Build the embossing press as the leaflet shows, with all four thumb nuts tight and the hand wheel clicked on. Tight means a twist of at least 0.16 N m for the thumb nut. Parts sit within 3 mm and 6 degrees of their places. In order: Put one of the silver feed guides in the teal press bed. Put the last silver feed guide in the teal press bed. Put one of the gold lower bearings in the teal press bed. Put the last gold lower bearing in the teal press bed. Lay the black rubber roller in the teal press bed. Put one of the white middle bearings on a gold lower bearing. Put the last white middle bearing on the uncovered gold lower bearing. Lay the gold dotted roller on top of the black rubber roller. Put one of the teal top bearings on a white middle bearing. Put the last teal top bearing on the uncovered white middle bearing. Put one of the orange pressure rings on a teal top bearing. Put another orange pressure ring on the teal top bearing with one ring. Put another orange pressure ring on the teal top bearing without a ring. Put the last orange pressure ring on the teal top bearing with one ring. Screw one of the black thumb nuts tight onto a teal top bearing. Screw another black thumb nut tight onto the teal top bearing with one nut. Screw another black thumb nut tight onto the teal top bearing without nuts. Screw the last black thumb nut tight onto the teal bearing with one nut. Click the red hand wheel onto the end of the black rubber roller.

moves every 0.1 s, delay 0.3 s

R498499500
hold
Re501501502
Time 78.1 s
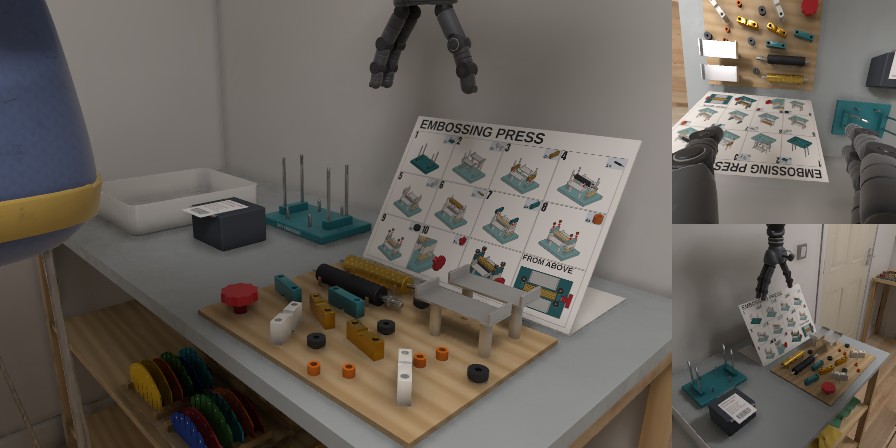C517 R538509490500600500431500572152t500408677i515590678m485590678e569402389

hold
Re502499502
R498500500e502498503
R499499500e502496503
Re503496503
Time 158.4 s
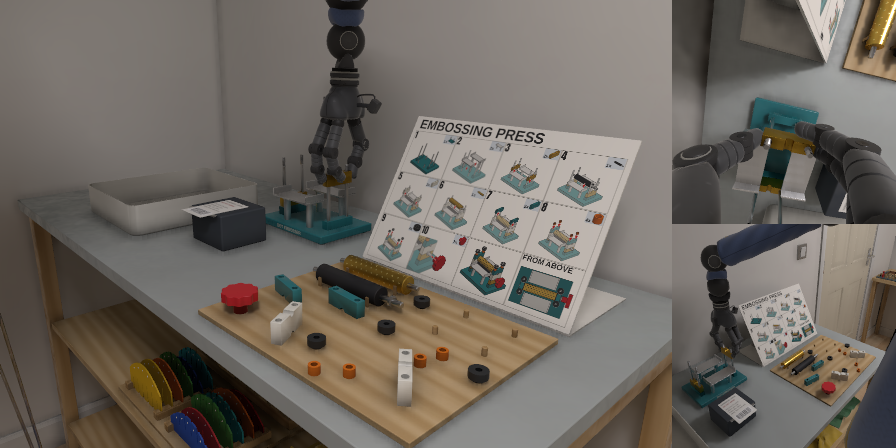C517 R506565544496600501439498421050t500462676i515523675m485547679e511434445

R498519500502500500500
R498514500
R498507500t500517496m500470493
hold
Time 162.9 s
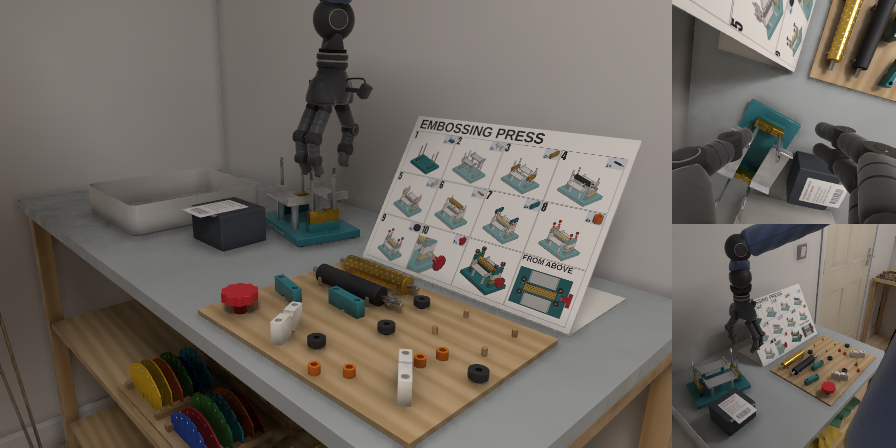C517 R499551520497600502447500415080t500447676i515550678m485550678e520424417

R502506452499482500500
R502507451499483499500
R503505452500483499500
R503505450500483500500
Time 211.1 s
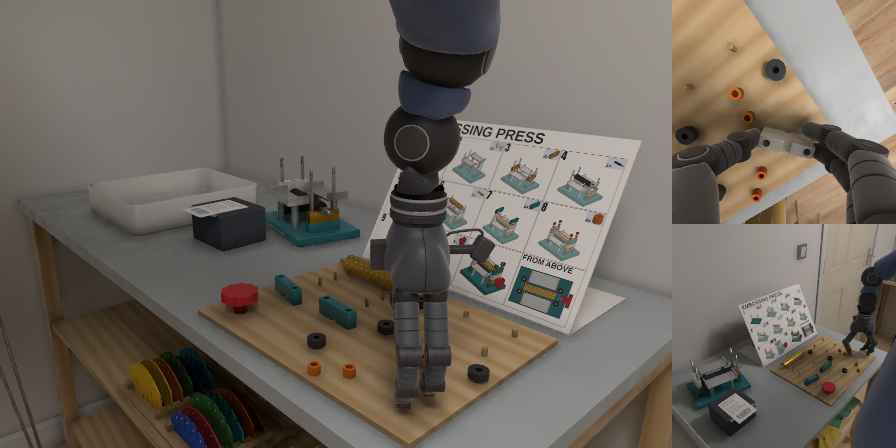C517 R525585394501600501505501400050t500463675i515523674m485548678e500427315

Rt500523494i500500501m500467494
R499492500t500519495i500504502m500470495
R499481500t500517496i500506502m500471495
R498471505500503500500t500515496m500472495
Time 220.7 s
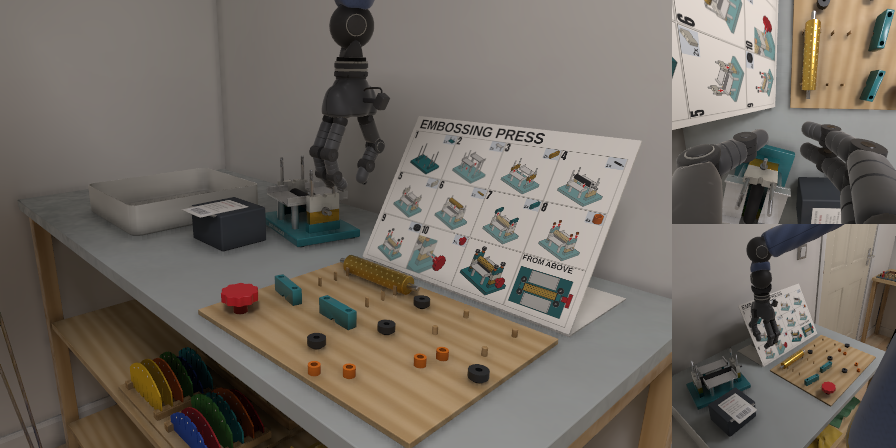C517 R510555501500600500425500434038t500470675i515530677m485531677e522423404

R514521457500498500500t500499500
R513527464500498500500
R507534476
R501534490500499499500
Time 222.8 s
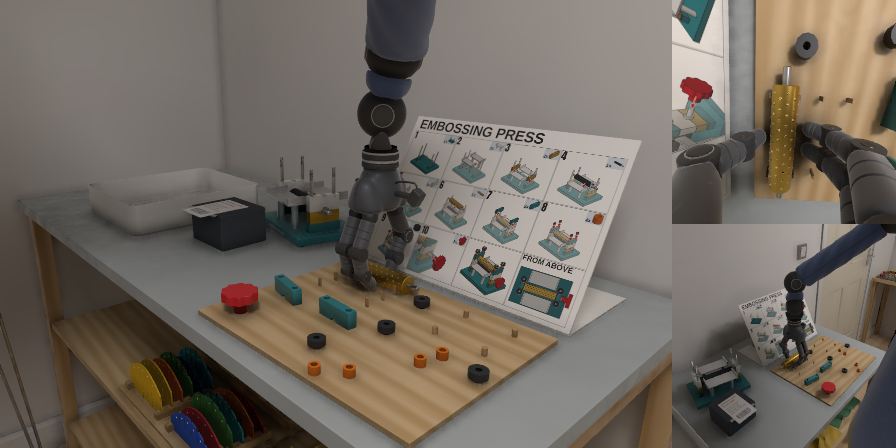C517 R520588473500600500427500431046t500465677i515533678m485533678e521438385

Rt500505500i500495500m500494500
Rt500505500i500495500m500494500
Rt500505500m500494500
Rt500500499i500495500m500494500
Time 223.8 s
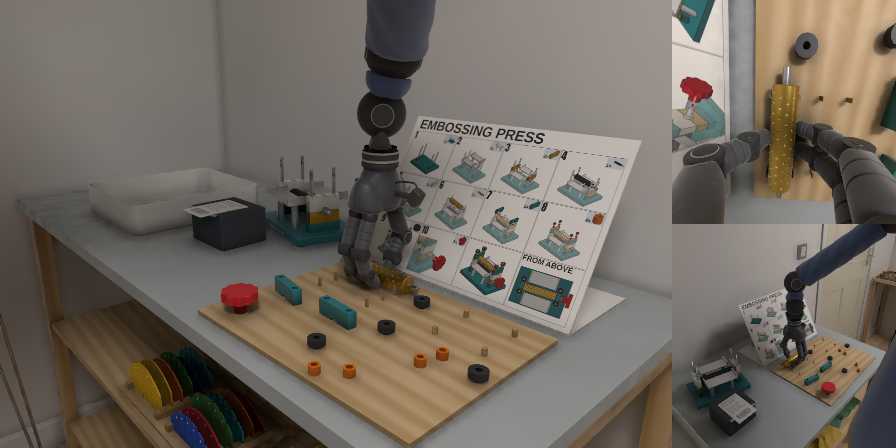C517 R520588473500600500427500431028t500473676i515523678m485523678e521438385

hold
hold
R498489500
R498479500
R498470502500501500500
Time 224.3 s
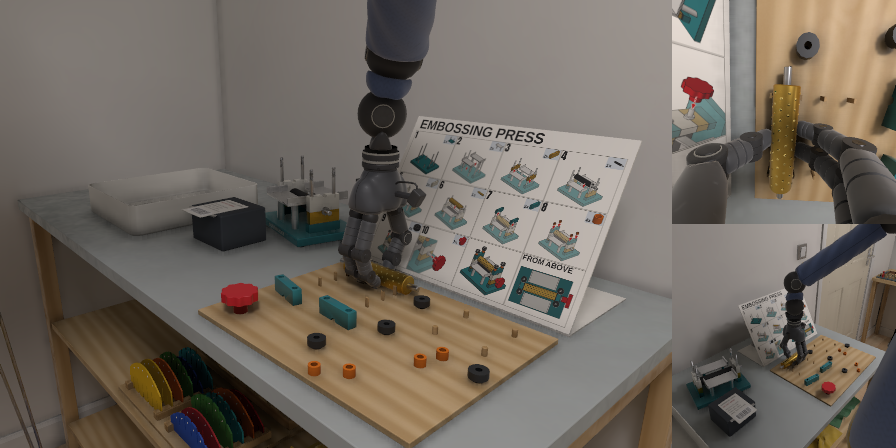C517 R520588473500600500427500431025t500475676i515523677m485523678e521438385

R495464505500502500500
R487462515500503500500
R480462525500504500500
R474467532499504500500e502489526
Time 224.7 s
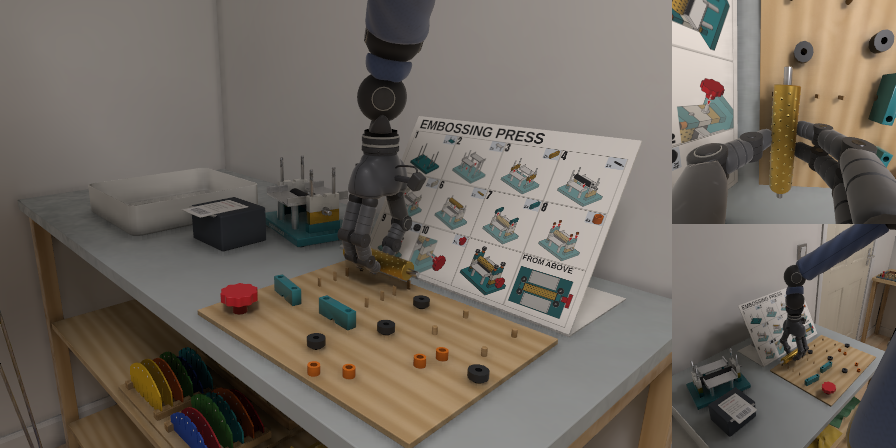C517 R520578474500600500426500432025t500475676i515523678m485523678e521433382

R471473536499503500500e501493533
R469478539500503500500e500495535
R470480539500503500500e499496536
R472480540500503501500e497499540
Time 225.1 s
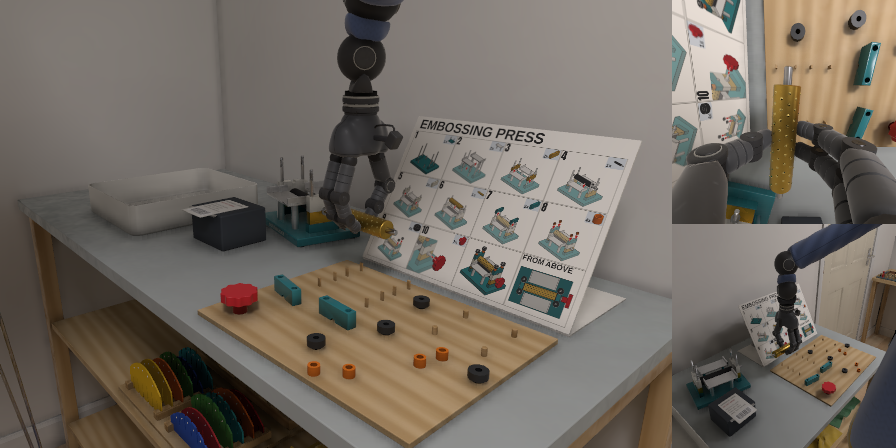C517 R509564487501600500423501437025t500475676i515523678m485523678e522428392

R474480541500503501500e496498540
R477480543500503500500e495496541
R480480544500503500500e493495543
R483480546500503500500e491497543
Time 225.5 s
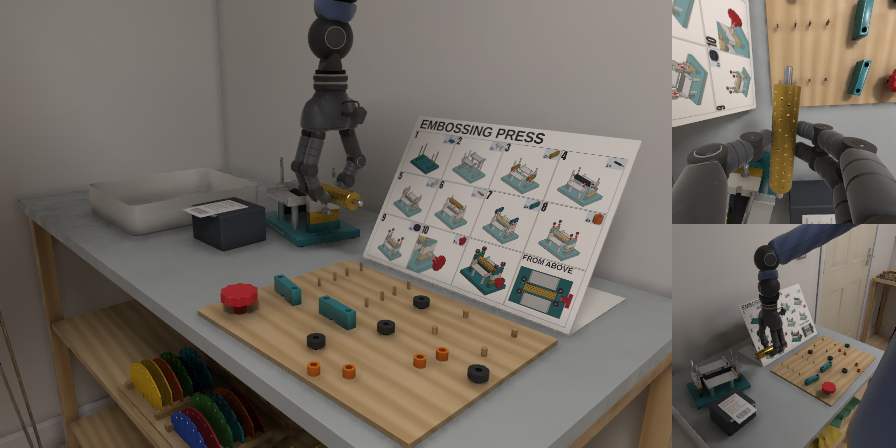C517 R497557504500600500420500440025t500475676i515523678m485523678e521426409

R486480547500503499500e490498541
R489482547501503500500e489497541
R492482548501503500500e487495543
R493485548500503499500e485496542
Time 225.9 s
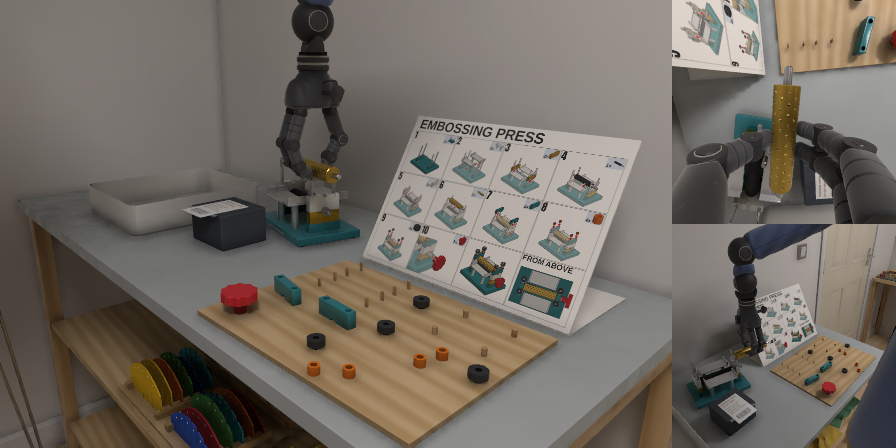C517 R490550525500600500417500444025t500475676i515523678m485523678e517425429

R492492548501503499500e483502543
R494508540501504499500e483512538
R495523529501504499500e485520528
R496534514501503500500e489527517
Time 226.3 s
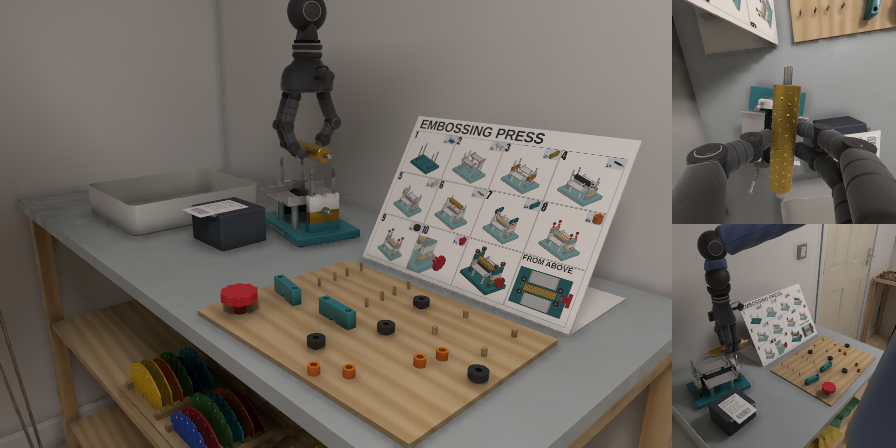C517 R487546546500600500414500448025t500475676i515523678m485523678e510424448

R499532503e493524509
R500519498e497514503
Re499505501
hold
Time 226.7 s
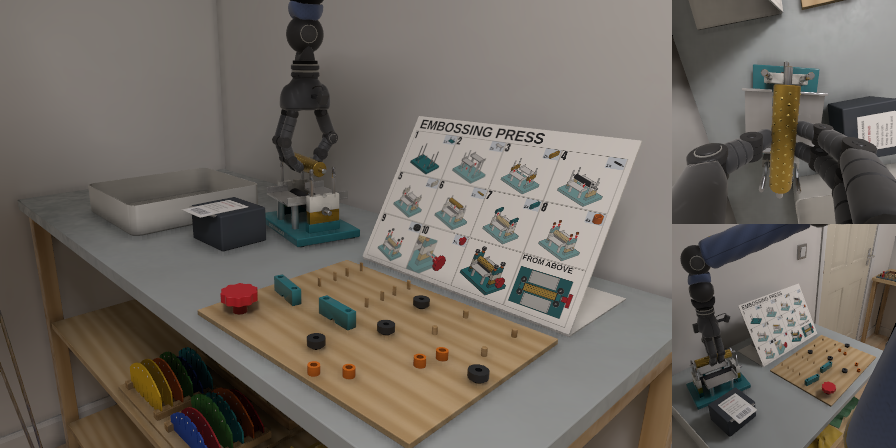C517 R486562554500600500412500452025t500475676i515523678m485523678e505433456

hold
R498497500
R498499500
R498501500
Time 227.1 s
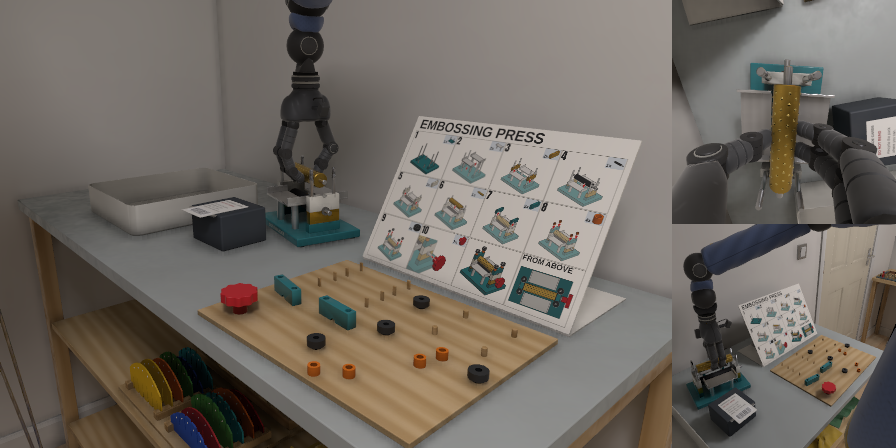C517 R486562554500600501412500452025t500475676i515523678m485523678e505434456

R498502500
R498502500
R498501500500499499500
R498501500
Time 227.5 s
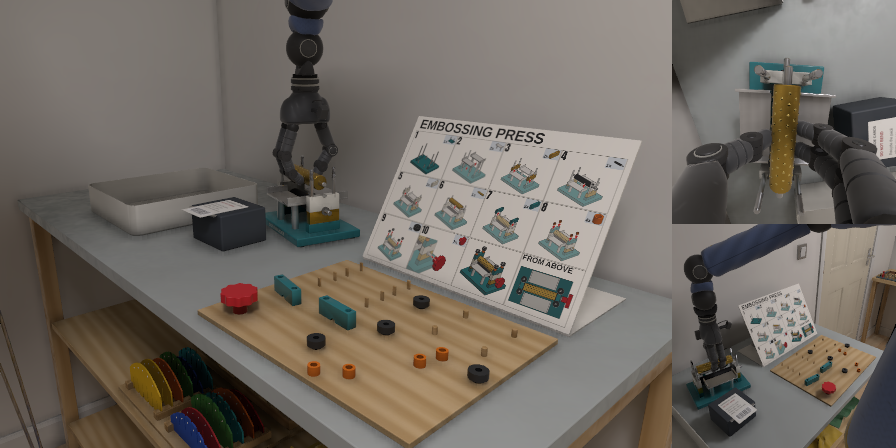C517 R486564554500600501412500452025t500475676i515523678m485523678e505435456

R498501500500500500500
R499501500
R499501500
R498501500t500529487i500477490
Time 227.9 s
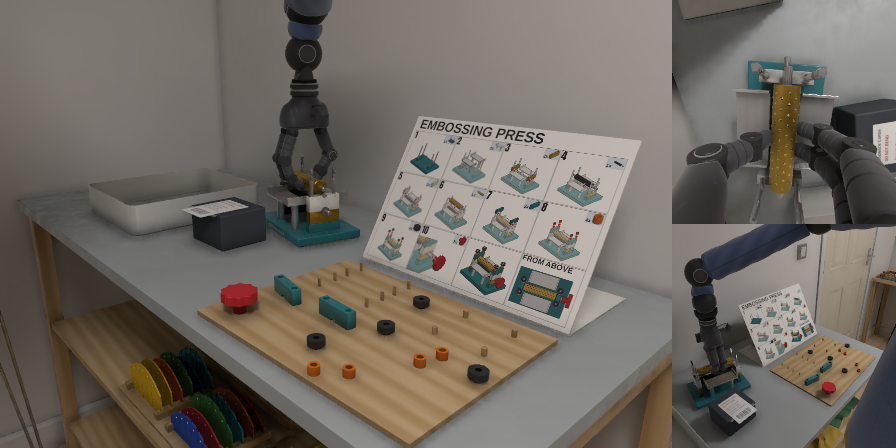C517 R486567554500600501412501452025t500475676i515523678m485523678e504436457

R498501500
R499501500
hold
R499496500
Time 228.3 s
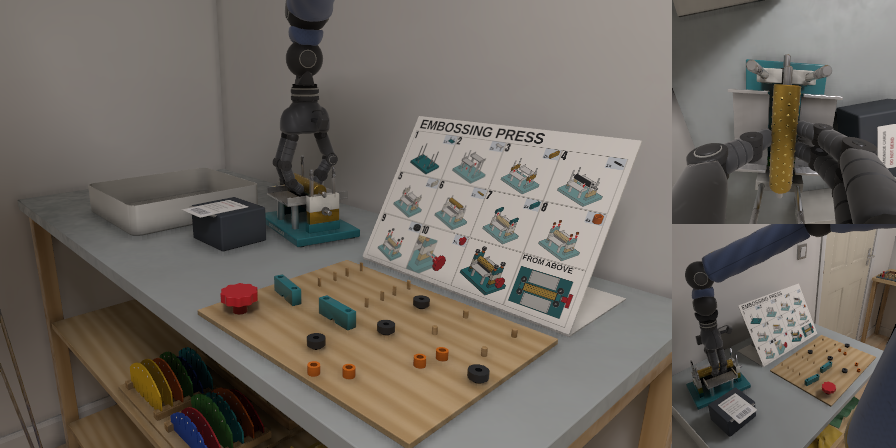C517 R486569554500600501412501452025t500475676i515523677m485523678e504438457

R498496500
hold
hold
hold
hold
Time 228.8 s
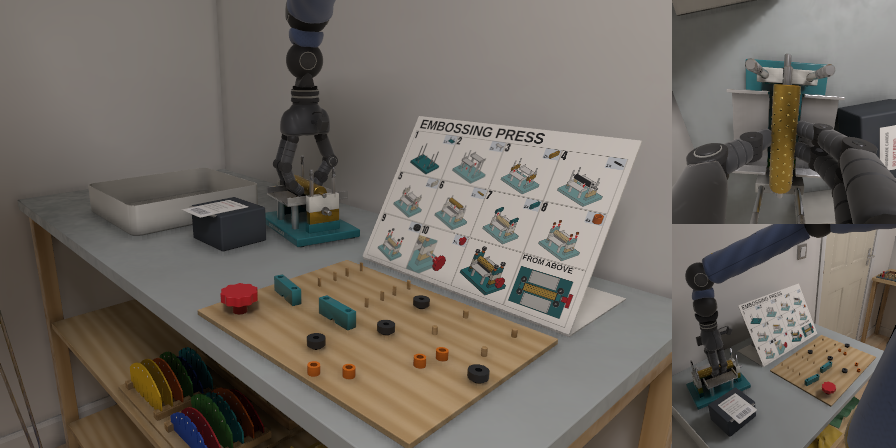C517 R486569554500600501412501452025t500475676i515523677m485523678e504438457

Rt500528488i500478491m500477491
R499499500t500514495i500489496m500489496
Rt500499500i500500501m500500501
Rt500498500i500501500m500501500
Rt500497500i500502500m500502500
Rt500497499i500503499m500503499
Rt500493500i500508500m500509500
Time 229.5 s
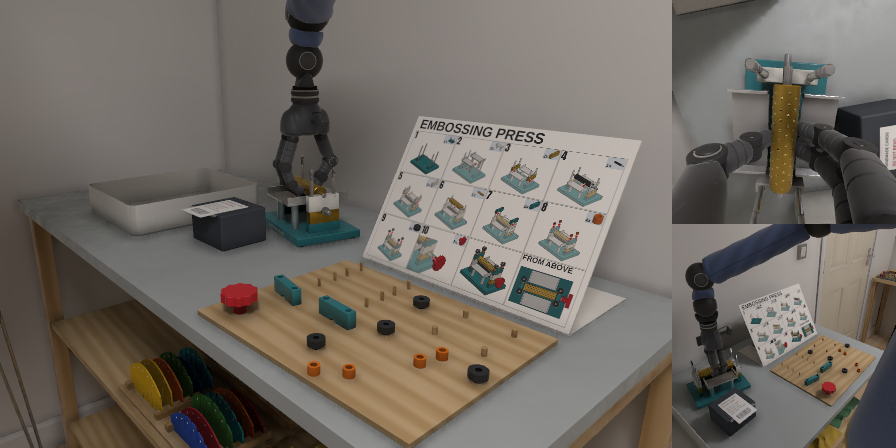C517 R486569554500600501412501452028t500473676i515524678m485524679e504438457

Ri500508500
Rm500506500
hold
R498498500
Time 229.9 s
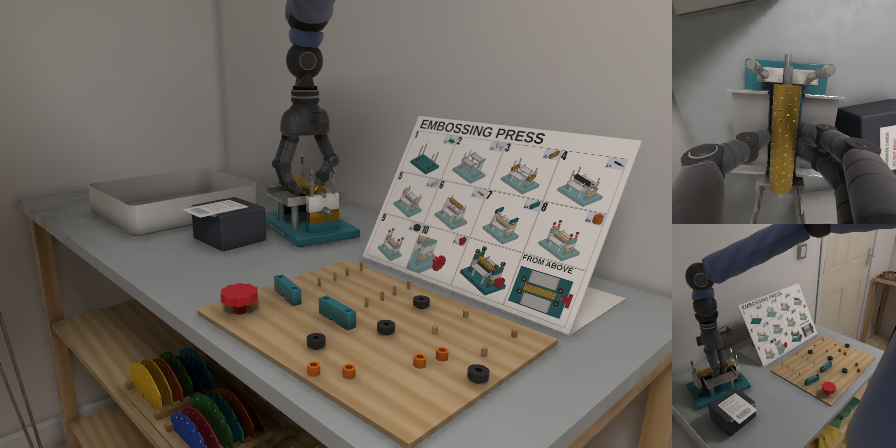C517 R486569554500600501412501452039t500468676i515530678m485530678e504438457

R498487500
R499469500
R499458500500497500500
R498457498499493500500
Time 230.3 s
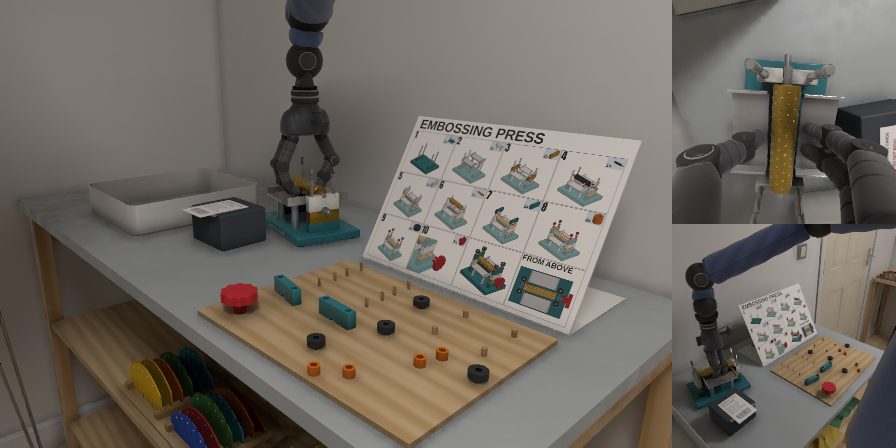C517 R486567554500600501412501452046t500465676i515534678m485534678e504437457

R498463492499489500500
R498471485499485500500
R498480475499483500500
R497488465500483501500e513484473
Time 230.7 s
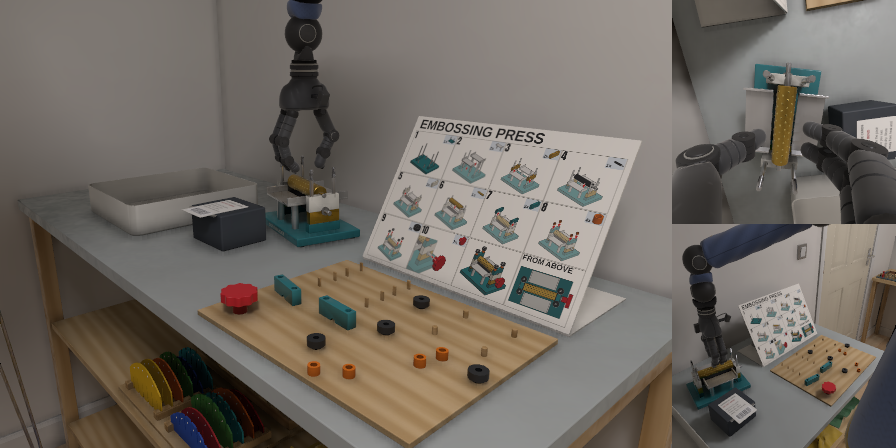C517 R486552553501600501416501445046t500465676i515534678m485534678e507426453

R497495457500483501500e515490465
R497502451499484501500e514496464
R496507450499485501500
R497506451500484500500
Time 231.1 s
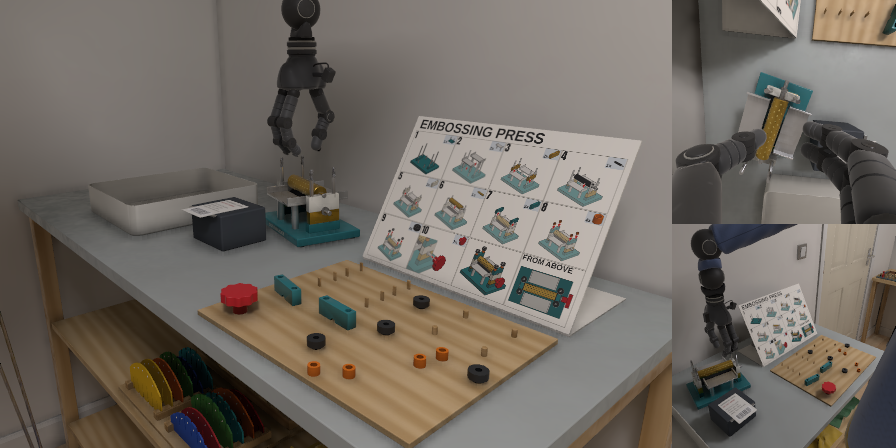C517 R485544538501600501436501424046t500465676i515534678m485534678e513419441

R495510450499484500500
R496509451499484500500
R496509450499483501500
R496509449499483501500
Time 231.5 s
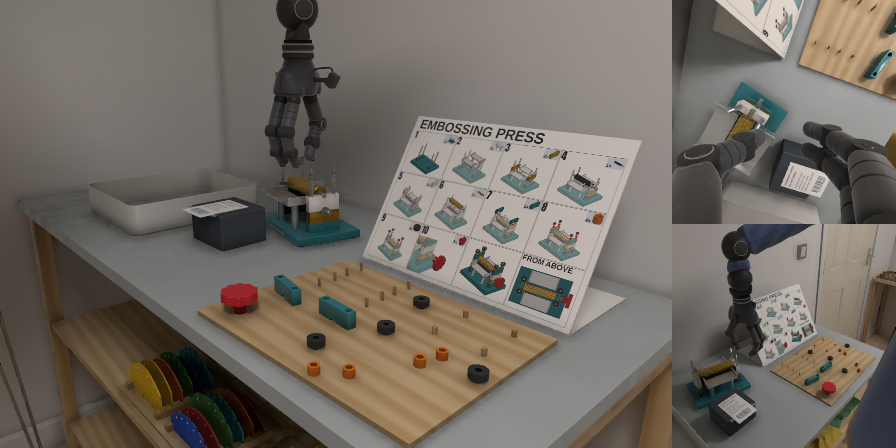C517 R484548515501600501456501410046t500465676i515534678m485534678e519418423

R496509450500484500500e505500459
R496509451500484500500e504500458
R497510451499484500500e503503457
R496512450499486501500e501506455
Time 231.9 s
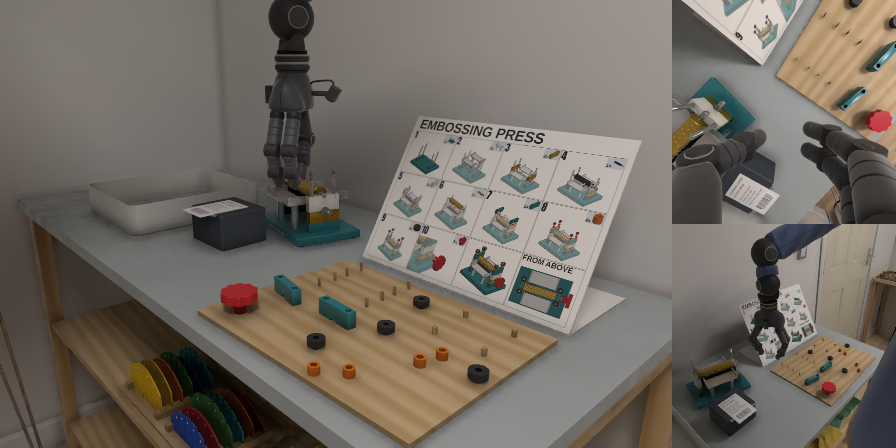C517 R483553495500600500478501402046t500465676i515534678m485534678e522418405

R496514452500486501500e499505456
R497518454500484500500
R497520462499483500500
R497523472499483500500
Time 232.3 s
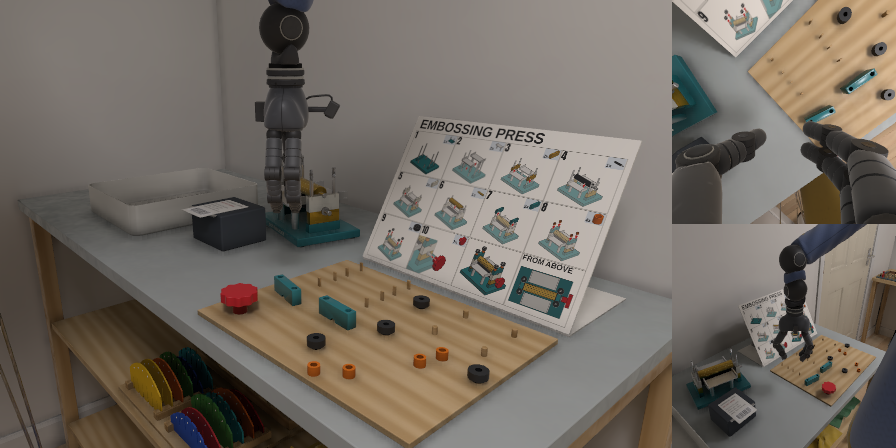C517 R482558473500600500501500400046t500465676i515534678m485534678e523420386

R498526483500486500500
R498528493500490500500
R499520497500494499500
R498508499
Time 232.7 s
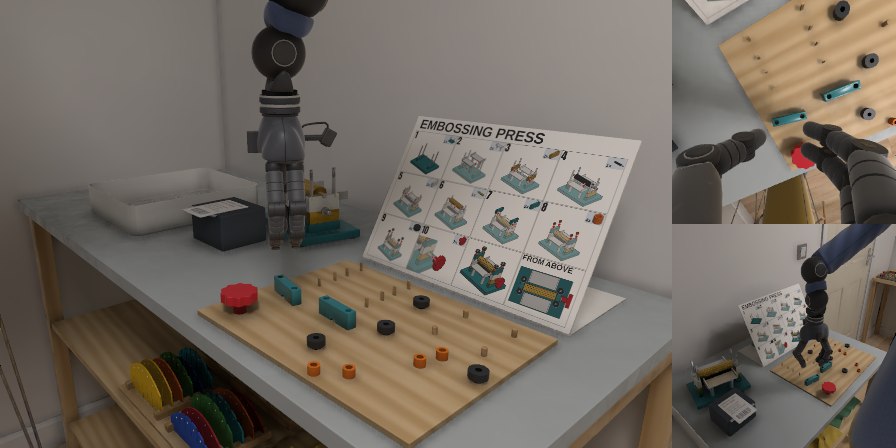C517 R482568458500600500527500404046t500465676i515534678m485534678e522425376

hold
R498498500500500500500
hold
Rt500498500i500501500m500501500
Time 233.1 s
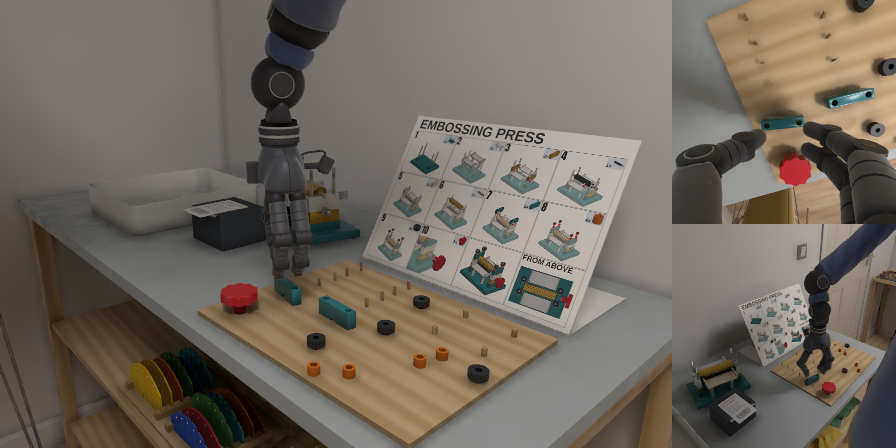C517 R482576457500600500534500406046t500465676i515534678m485534678e521429377

R499501501t500490500i500509500m500509500
R499504502500499500500t500485500i500515500m500515500
R499507502
R499511501e500505502
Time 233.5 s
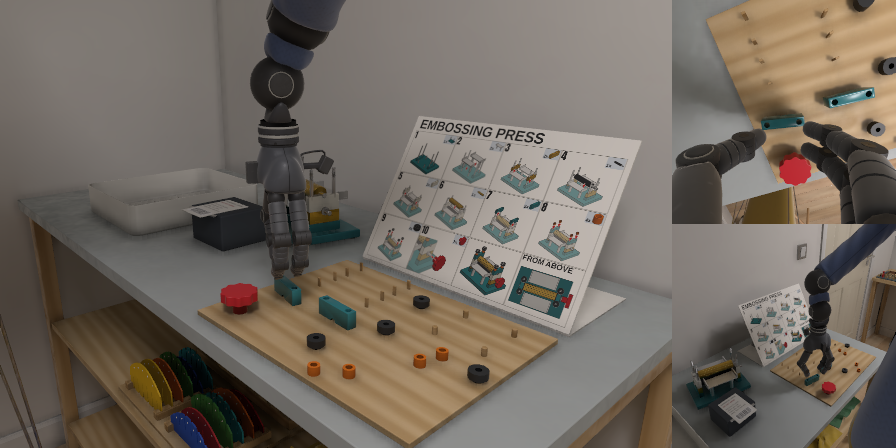C517 R482576457500600500534500406048t500464676i515534678m485534678e521429377

R499514500
R499515500e498515497
R498514500e497519492
R498511500e496519492
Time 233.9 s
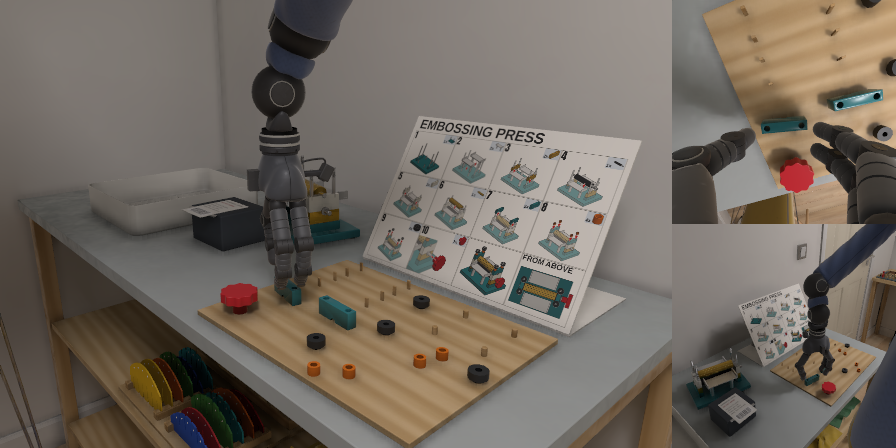C517 R482580457500600500535500406075t500451676i515548678m485548678e521432379

R499506500e497513492
R499501500e499504495
Re500499498
hold
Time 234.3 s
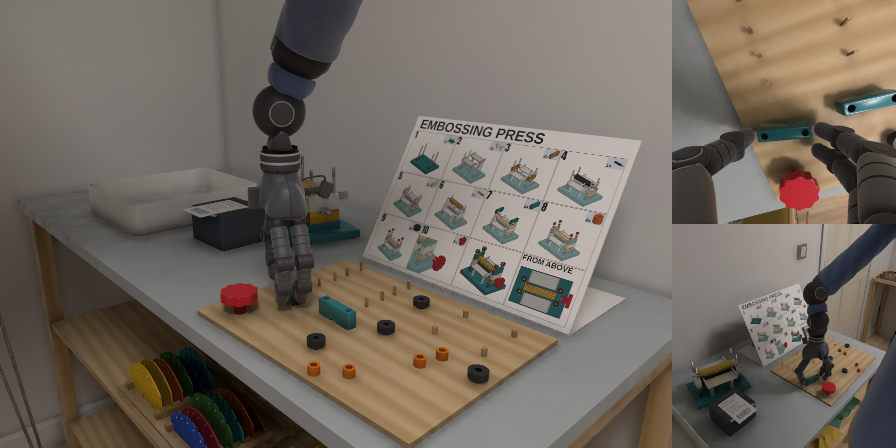C517 R482587457500600500535500406076t500450676i515548678m485548678e520439377

Rt500501500i500499500m500499500
Rt500509500i500491500m500491500
Rt500512500i500488500m500488500
Rt500512500i500488500m500488500
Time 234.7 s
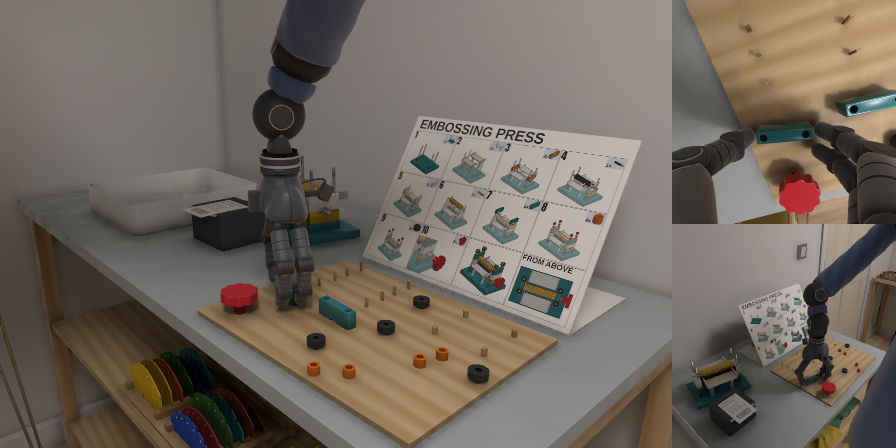C517 R482587457500600500535500406076t500450676i515548678m485548678e520439377

Rt500505499i500496499m500498499
Rt500516496i500486498m500492498
Rt500528492i500477495m500485496
Rt500528492i500474494m500484496
